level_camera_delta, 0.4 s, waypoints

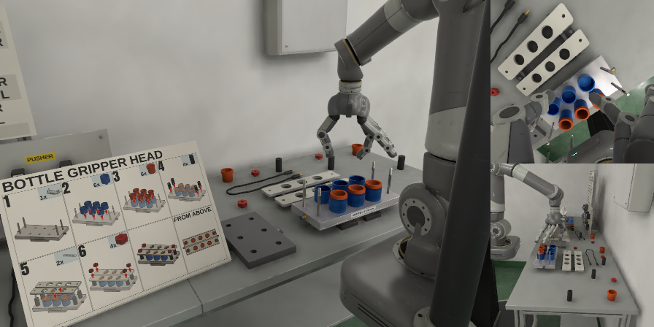R 278 354 1002, 0 100 5, 97 1 -24, 62, tips 0 -44 175, 30 124 157, 0 42 178, -30 124 157. Base. Camera 524, -1 36 93, 100 4 0

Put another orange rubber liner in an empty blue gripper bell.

R566507644510492498501t500500500i500500500m500500500r500500500 B500500500
